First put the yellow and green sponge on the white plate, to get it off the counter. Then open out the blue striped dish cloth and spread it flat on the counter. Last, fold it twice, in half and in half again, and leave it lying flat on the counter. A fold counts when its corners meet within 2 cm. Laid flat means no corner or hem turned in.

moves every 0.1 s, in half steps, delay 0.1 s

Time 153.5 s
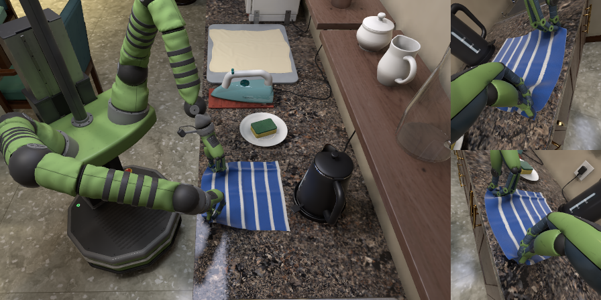C549 R490736384497600496570505571000t514536646i523547643m506550643e386654374 L491742441495600505429493571006t514471646i522451642m506450643e448606504

Lt501498500
hold
hold
L499506502500500500500t501499500
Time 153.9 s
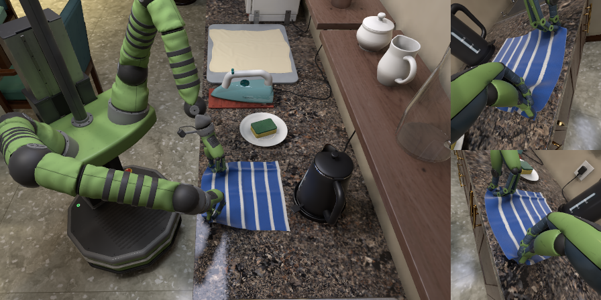C549 R490735384497600496570505571000t514536646i523547643m506550643e385654374 L491742441495600505429493570007t514472646i523450643m506450644e448606504

hold
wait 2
Li500499500
L500506500500500500500m500499500
L500506500502500501500i500498500
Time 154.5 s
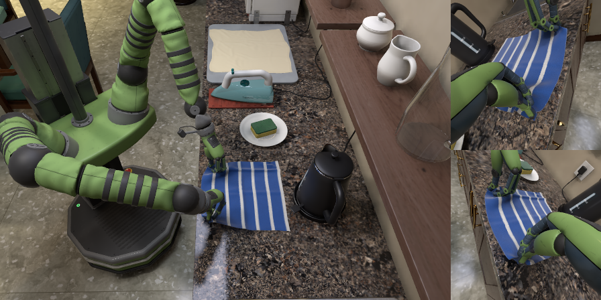C549 R490735384497600496570505571000t514536646i523547643m506550643e385654374 L491742441495600505429493570007t514472646i523450643m506450644e448606503

L501506498i500499500m500501500
L500506497502500501500t501494500i500503499m500502499
L500506497t501489500i499506498m500503499
L501506496502500501500t501483499i498508497m500504498
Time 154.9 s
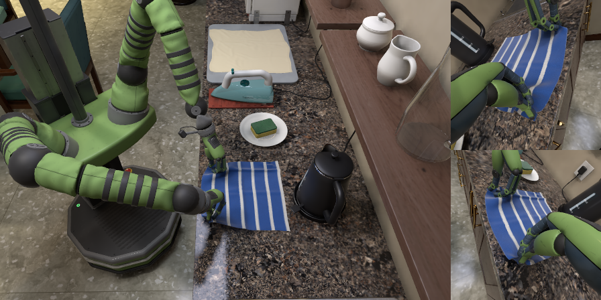C549 R490735384497600496570505571000t514536646i523547643m506550643e385654374 L491742440494600506429491570007t514473646i523450643m506450643e447606502

L503506497
Lt502485499i499505498m500503499
L501506498t502486499i500505499m500504500
hold
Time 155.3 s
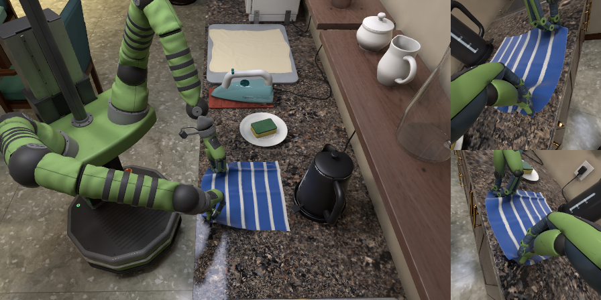C549 R490735384497600496570505571000t514536646i523547643m506550643e386654374 L491742440493600507430490570000t514466646i521456641m506454642e445606500

Lt502486499i499505499m500504499
Lt502485499i499505499m500504499
hold
Li499505498
L500506503502500501500m499504499
Lm499504498
L499504502
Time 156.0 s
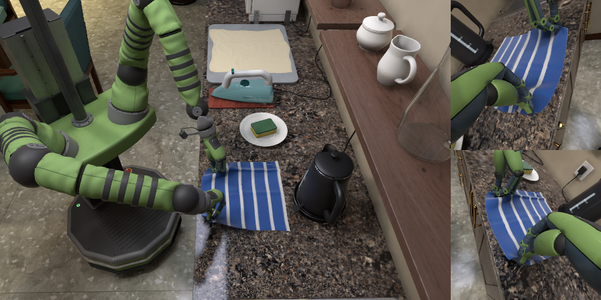C549 R490735384497600496570505571000t514536646i523547643m506550643e386654374 L492742439493600507430490570000t513465646i522459642m506456643e445607499

L497498503498500499500
L496492505498500496500
L498484506497500495500
L495480506t502485498i499505498e489492517
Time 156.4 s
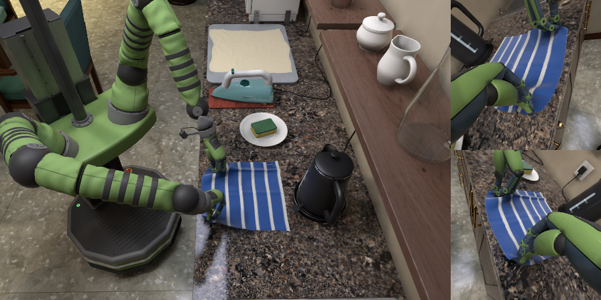C549 R490736384497600496570505571000t514536646i523547643m506550643e385654374 L491742440493599507430490570000t514464646i522458642m506456643e444606499

L493476505495500496500e484490516
L493474505e483490514
L496474505495500496500i498506497m500506498e484490516
L496476505e487490515
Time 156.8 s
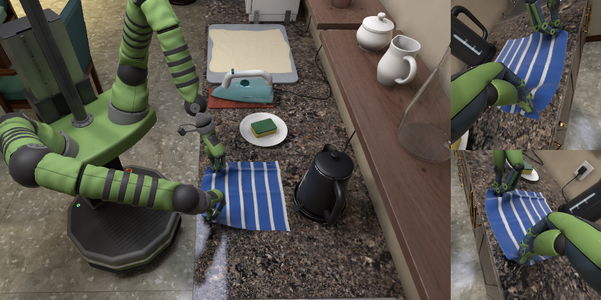C549 R490735384497600496570505571000t514536646i523547643m506550643e385654374 L491739440495600505429493570000t514462646i523458642m506455643e443605502

L496482505t502486498e490494510
Li498507497e495496503
hold
Lm500506497
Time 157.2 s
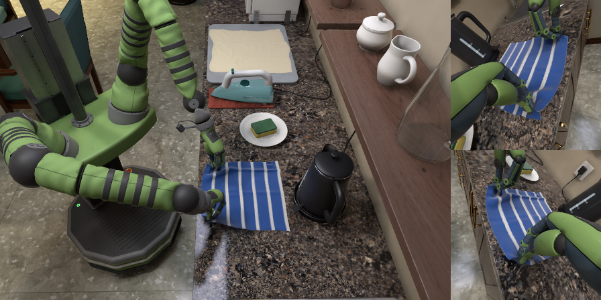C549 R490735384497600496570505571000t514536646i523547643m506550643e385654374 L491736441496600504429495571000t514462645i522458642m506455644e441603505

hold
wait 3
Le512502507
hold
Le522504518
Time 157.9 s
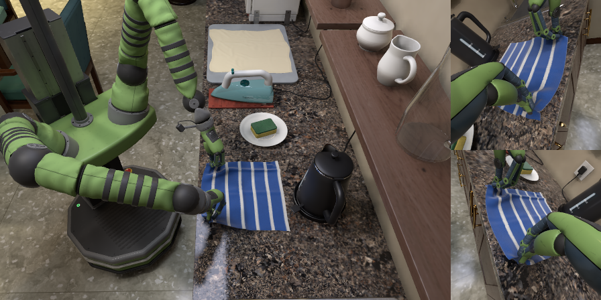C549 R490735384497600496570505571000t514536646i523547643m506550643e385654374 L491736441496600504429494571000t514462645i522458643m506455644e441603505

hold
Le526506522
hold
Le532508527
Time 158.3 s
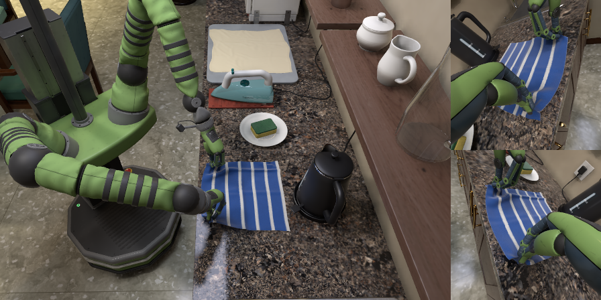C549 R490735384497600496570505571000t514536646i523547643m506550643e385654374 L491736441496600504429494571000t514462645i522458643m506455644e444604508

R499492502 L497492503498500499500
R500480500500500497500 L501480506498500496500
R500466500499500494500 L499468507499500494500
R499456502501500493500 L501456508501500493500
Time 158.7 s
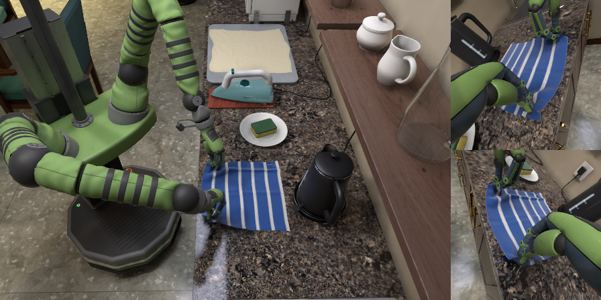C549 R490734384497600496570505571000t514536646i523547643m506550643e385654374 L491734441497600503429496571000t514462645i522458643m506455644e447604512

R499450502501500493500 L499452507501500493500
R500446503501500493500 L496448507499500492500
R500444503500500490500 L495446506499500492500
R499442504500500490500 L495442506500500490500
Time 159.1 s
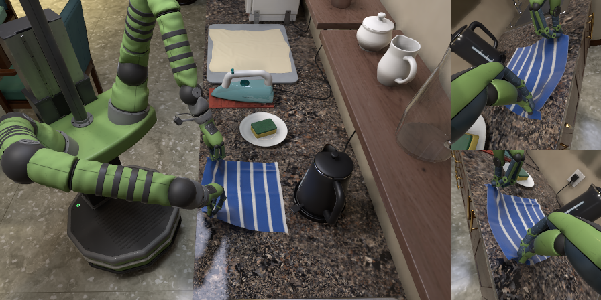C549 R491727384501600496570502571000t514536646i523547643m506550643e383651374 L491727442501600503429498571000t514462645i522458643m506455644e444602518

R497438503500500490500 L495438506500500490500
R496434505499500492500 L492436504500500490500
R493432502499500492500 L489434504501500493500
R490430502499500492500 L489430504501500493500
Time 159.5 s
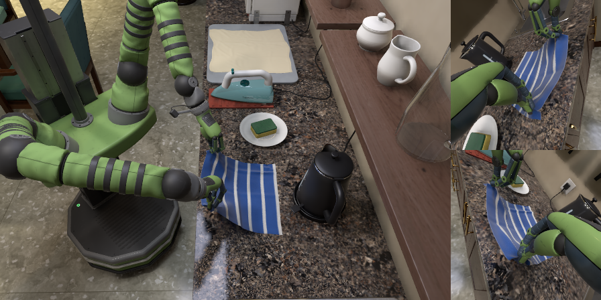C549 R491717385506600496570498571000t514536646i523547643m506550643e380646374 L491717443507600503429502571000t514462645i522458643m506455644e441601527

R489430501501500493500 L489428504501500493500
R487428500501500493500 L489428504499500492500
R486426499501500493500 L487428503500500490500
R484426497500500490500 L487428503
